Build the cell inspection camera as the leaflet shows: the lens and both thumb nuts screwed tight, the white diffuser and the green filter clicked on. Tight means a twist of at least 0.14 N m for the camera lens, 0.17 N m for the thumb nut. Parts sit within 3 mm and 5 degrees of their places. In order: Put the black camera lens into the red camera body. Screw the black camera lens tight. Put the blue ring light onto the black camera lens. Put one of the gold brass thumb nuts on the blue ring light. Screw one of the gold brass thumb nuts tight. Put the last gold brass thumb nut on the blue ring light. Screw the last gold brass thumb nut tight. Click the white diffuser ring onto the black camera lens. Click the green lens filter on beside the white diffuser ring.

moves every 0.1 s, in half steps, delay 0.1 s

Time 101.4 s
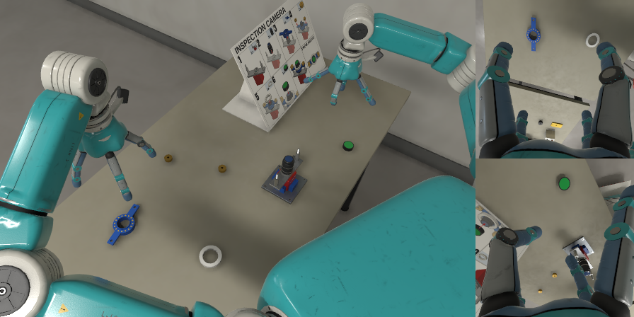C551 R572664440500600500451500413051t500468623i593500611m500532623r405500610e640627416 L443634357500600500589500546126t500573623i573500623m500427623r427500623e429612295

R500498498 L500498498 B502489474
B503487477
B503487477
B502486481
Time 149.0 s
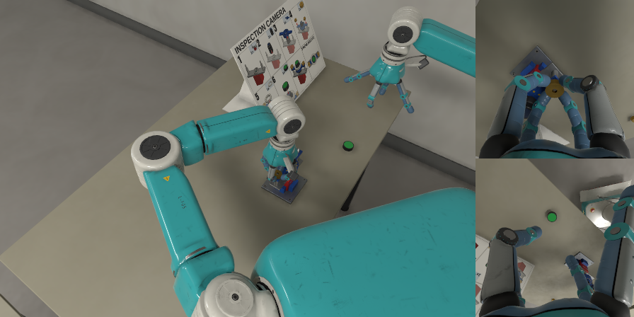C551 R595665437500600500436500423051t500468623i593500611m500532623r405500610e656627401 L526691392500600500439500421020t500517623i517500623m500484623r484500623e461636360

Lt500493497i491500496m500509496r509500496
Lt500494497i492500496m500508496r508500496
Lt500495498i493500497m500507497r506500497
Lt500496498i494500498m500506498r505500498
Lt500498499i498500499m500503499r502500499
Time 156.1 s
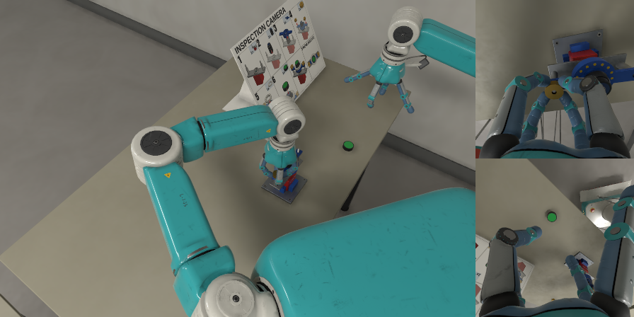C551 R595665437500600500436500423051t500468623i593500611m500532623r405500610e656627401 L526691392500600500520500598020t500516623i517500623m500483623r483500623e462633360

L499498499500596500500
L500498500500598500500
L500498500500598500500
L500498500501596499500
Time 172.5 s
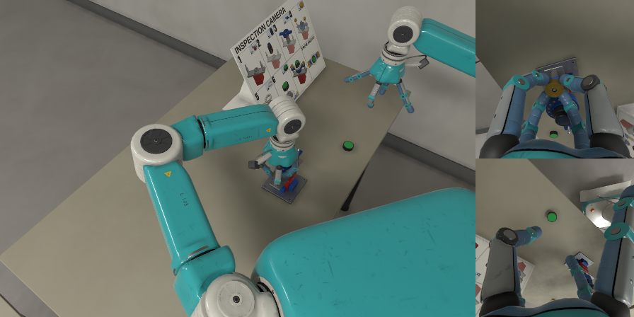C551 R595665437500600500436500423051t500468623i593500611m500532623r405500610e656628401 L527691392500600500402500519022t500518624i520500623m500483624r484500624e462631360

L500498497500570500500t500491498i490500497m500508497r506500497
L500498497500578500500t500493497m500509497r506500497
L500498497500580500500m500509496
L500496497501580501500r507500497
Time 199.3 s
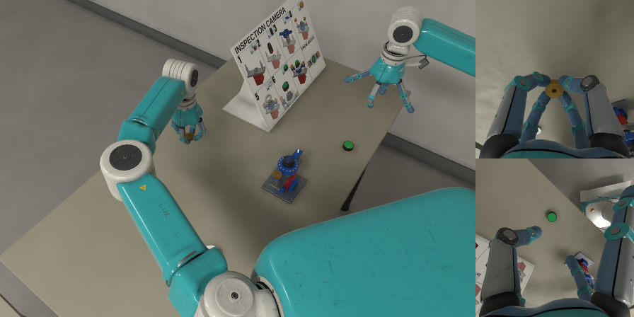C551 R595664437500600500436500423051t500468623i593500611m500532623r405500610e656627401 L470686422500600500524500597019t500516623i517500623m500484623r484500622e450634353

L565476490499470499500
L565480490499470499500
L566480492500470500500
L566478492500470500500
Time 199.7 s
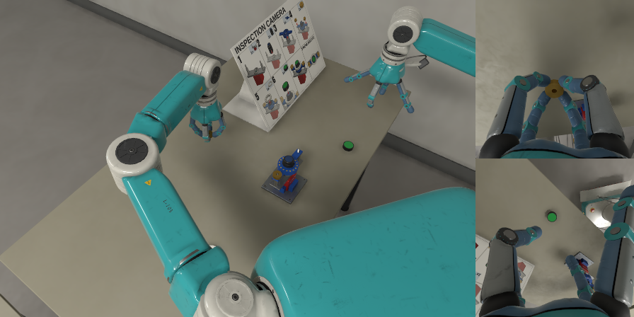C551 R595665437500600500436500423051t500468623i593500611m500532623r405500610e656627401 L483682421500600499502501600019t500516623i517500623m500484623r484500622e453631355

L569480492500470500500
L569482492500468500500
L569484492500468500500
L567484490500470500500
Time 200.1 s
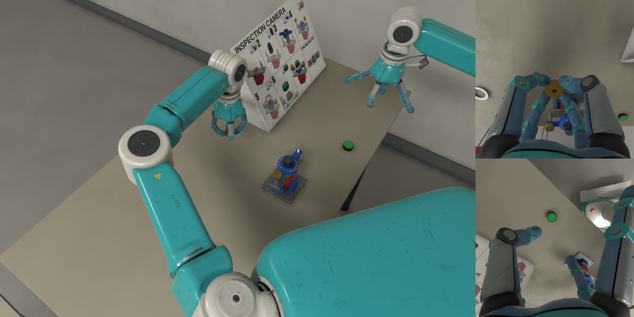C551 R595665437500600500436500423051t500468623i593500611m500532623r405500610e656627401 L498679419500600499479501598019t500516623i517500623m500484623r484500622e459629358

L565484490500470500500
L563486492500470500500
L563488492501472499500
L565490490500472500500
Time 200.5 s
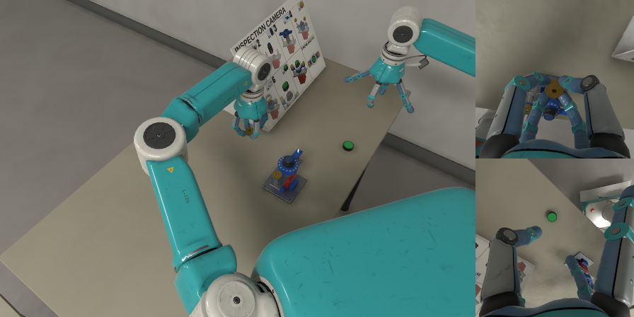C551 R595665437500600500436500423051t500468623i593500611m500532623r405500610e656627401 L512676417500600500458501591019t500516623i517500623m500484623r484500622e466627361

L563492492500472500500
L562492493500472500500
L558494492500474500500
L555496492500476500500
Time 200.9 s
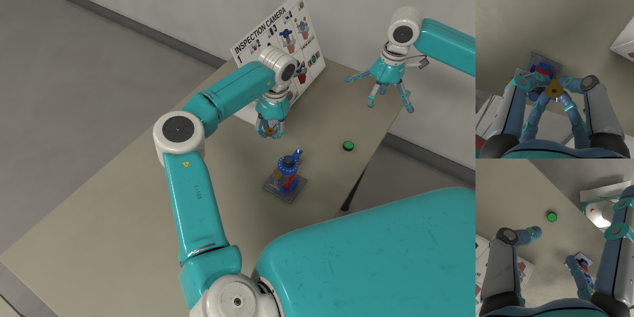C551 R595665437500600500436500423051t500468623i593500611m500532623r405500610e656627401 L525675416500600499440501580019t500516623i517500623m500484623r484500622e475626364

L555500492500476500500
L553502494500476500500
L549506496503480500500
L545512494503486500500
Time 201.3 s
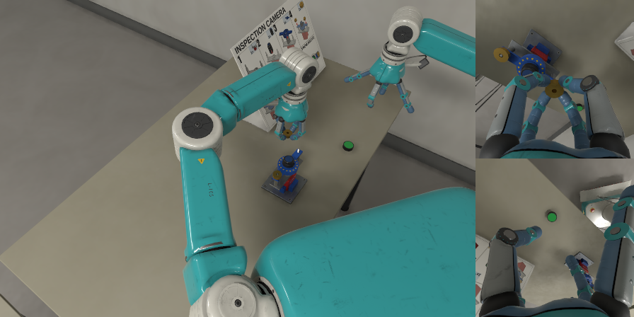C551 R595665437500600500436500423051t500468623i593500611m500532623r405500610e656627401 L536676415500600500428500569019t500516623i517500623m500484623r484500622e483626366

L535518496
L527524497500498500500
L517528496
L507528495
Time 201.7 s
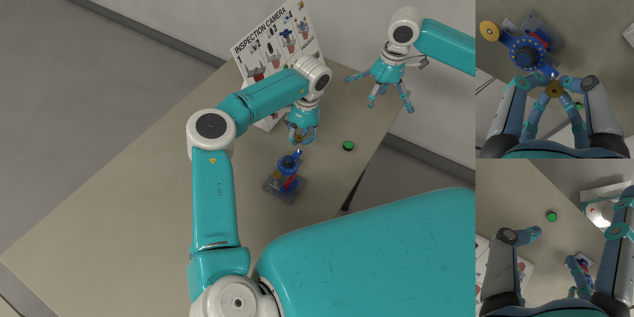C551 R595665437500600500436500423051t500468623i593500611m500532623r405500610e656627401 L542682414500600500425500566019t500516623i517500623m500484623r484500622e488629367

L504526496
L504522496
L503512497
L500502497i488500494r509500496
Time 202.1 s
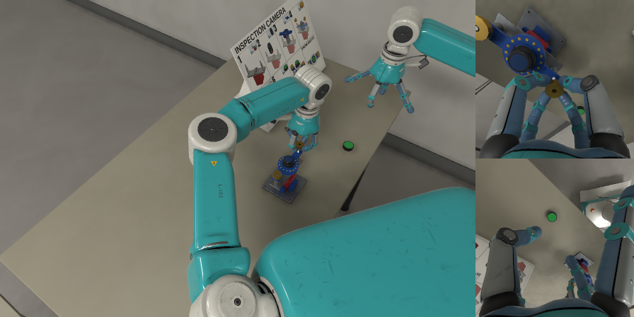C551 R595665437500600500436500423051t500468623i593500611m500532623r405500610e656627401 L543687414500600500425500567019t500516623i517500623m500484623r484500622e488631367

hold
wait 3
L501498499
L501500499m500513493r510500495
hold
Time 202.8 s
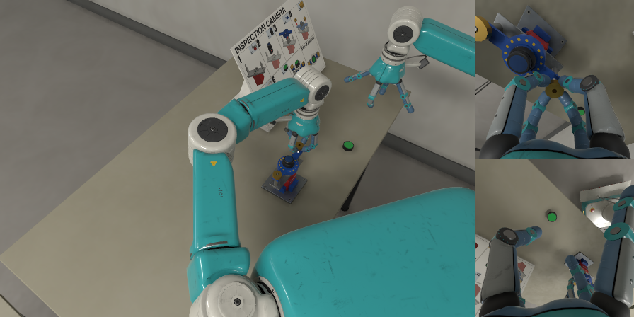C551 R595664437500600500436500423051t500468623i593500611m500532623r405500610e656627401 L543687414500600500425500567019t500516623i517500623m500484623r484500623e488632367

L501500499
L501502499t500491496i487500494r511500495
L500502497
L500502497m500513494
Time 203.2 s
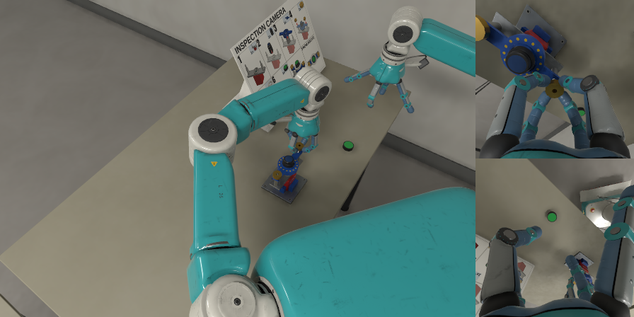C551 R595664437500600500436500423051t500468623i593500611m500532623r405500610e656627401 L543688414500600500425500567019t500517623i517500623m500484623r484500622e488632367

Lm500514494
L501500499
L501502499t500490495i486501493m500514493r512501494
L500502497m500515493
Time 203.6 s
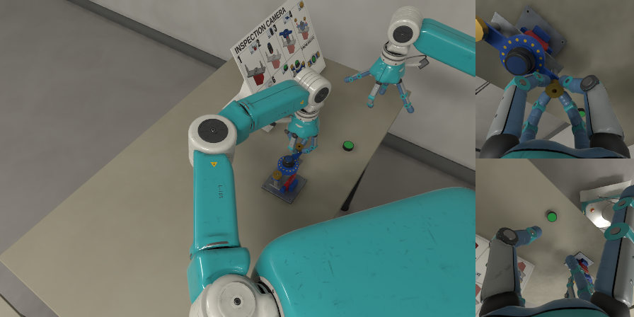C551 R595664437500600500436500423051t500468623i593500611m500532623r405500610e656627401 L543689414500600500425500567019t500516623i517500623m500484623r484500622e488633367

L500502497i486501493m500515492
Lr513501494
L500500500
L500500500
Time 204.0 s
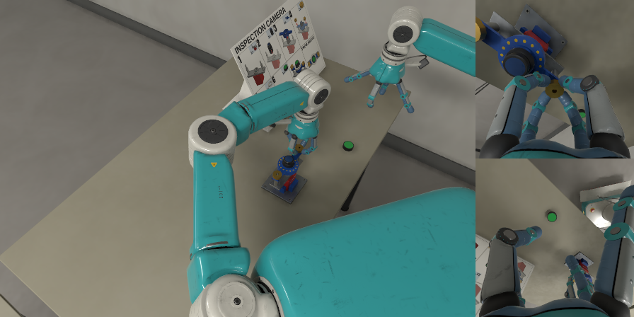C551 R595664437500600500436500423051t500468623i593500611m500532623r405500610e656627401 L543690414500600500425500567019t500516623i517500623m500484623r484500622e488633367

L501500499
L501500496
L503502497
L501496499
hold
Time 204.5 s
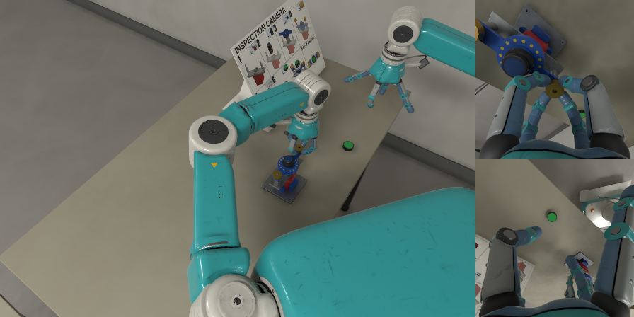C551 R595664437500600500436500423051t500468623i593500611m500532623r405500610e656627401 L543690414500600500425500567019t500516623i517500623m500484623r484500622e488633367

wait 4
Li486501493m500514493r512501494
L500498497500514500500i487501494m500513494r511501495
L500500497500532500500
L501500499500556500500t500491496i488501494m500512494r510501495
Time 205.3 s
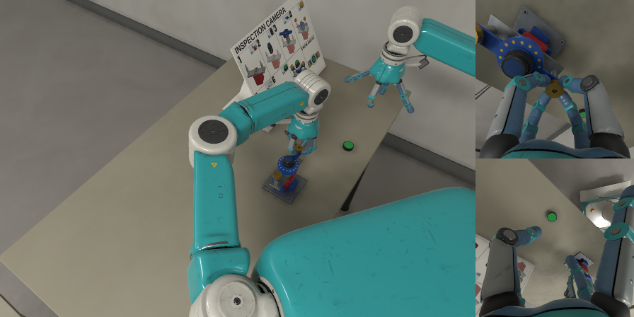C551 R595664437500600500436500423051t500468623i593500611m500532623r405500610e656627401 L543690414500600500433500574019t500516623i517500623m500484623r484500623e488633367

L501500499500576500500i488501494r510501495
L501500499500586500500i488501494r510501495
L501500499500590500500t500492496i488501495m500512495r510501496
L500498497500590500500i488501495r510501496
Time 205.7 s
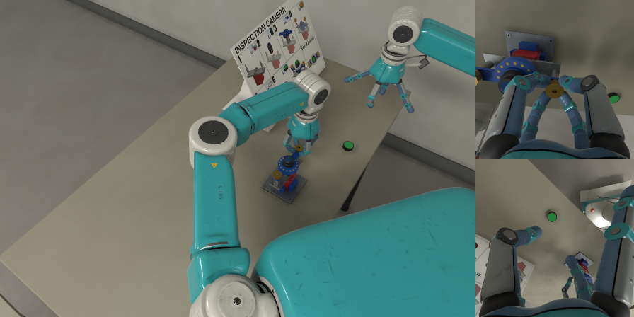C551 R595664437500600500436500423051t500468623i593500611m500532623r405500610e656627401 L543690414500600500487500599019t500516623i517500623m500484623r484500622e488634367

L500498497500590500500i489501495r510501496
L501500499500590500500i488501494r510501495
L501500499500592500500i489501494r510501495
L501498499500592500500i489501494r510501495
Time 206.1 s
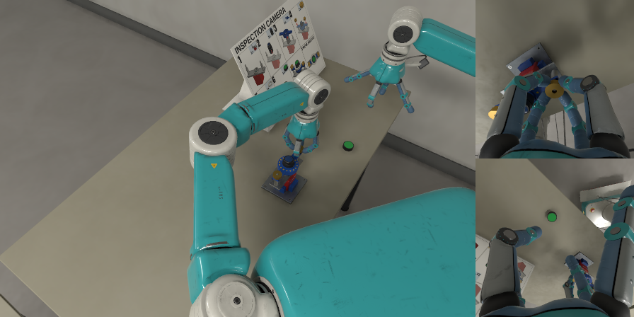C551 R595664437500600500436500423051t500468623i593500611m500532623r405500610e656627401 L543690414500600499552501586019t500516623i517500623m500484623r484500623e488634367

L501498499500590500500i489501495r509501496
L501498499501590499500i489501495r509501496
L501498499501590499500i489501495r509501496
L501498499500590500500i489501495r509501496
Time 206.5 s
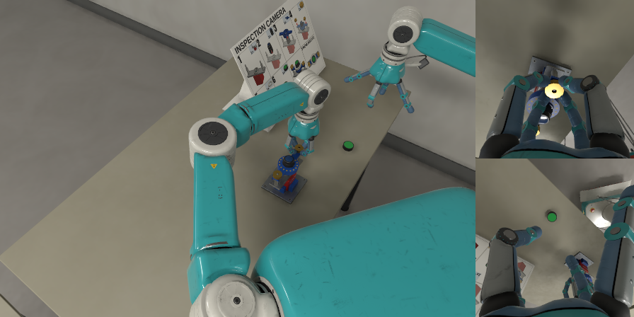C551 R595664437500600500436500423051t500468623i593500611m500532623r405500610e656627401 L543690414500600500594500535019t500516623i517500622m500484623r484500623e488635367

L501498499500590500500i489501495r510501496
L501500499500590500500i489501495r510501496
L501498499500590500500i489501495r510501495
L501498499500590500500i489501495r510501495
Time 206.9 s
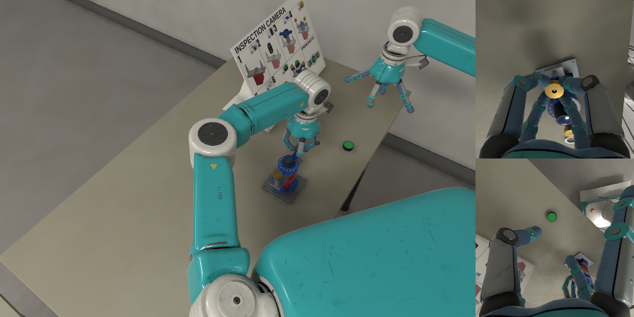C551 R595664437500600500436500423051t500468623i593500611m500532623r405500610e656627401 L543690414500600500595500469019t500516623i517500622m500484623r484500623e488635367

L501500499501590499500i489501495m500512494r510501495
L501498499501590499500i489501495r510501495
L501498499500590500500i489501495r510501496
L501498499500590500500i489501495r510501496
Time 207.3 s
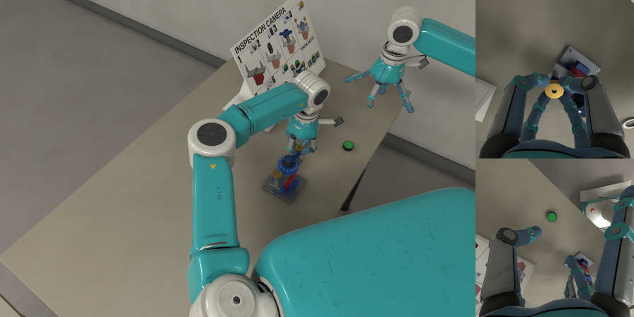C551 R595664437500600500436500423051t500468623i593500611m500532623r405500610e656627401 L543690414500600500556500417019t500516623i517500622m500484623r484500623e488635367

L501498499500590500500i489501495r510501495
L503500497500576500500i489501495r510501495
L503500497500558500500i489501495r510501495
L503498497500536500500i489501495r510501495
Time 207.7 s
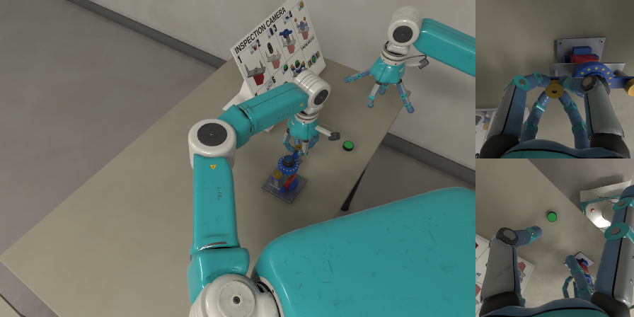C551 R595664437500600500436500423051t500468623i593500611m500532623r405500610e656627401 L543691414500600500503500400019t500516623i517500622m500484623r484500622e488636367

Li489501495r510501495
Li489501495r510501495
L501498499500500500500i489501496r510501496
Li489501496r510501496
Lt500493497i490501496m500511495r509501496
Lt500497499i496501498m500505498r504501498
Lt500501500i500500499m500499500r500500499
Lt500502500i502500500m500498500r498500500
Lt500503500i503500500m500497500r497500500
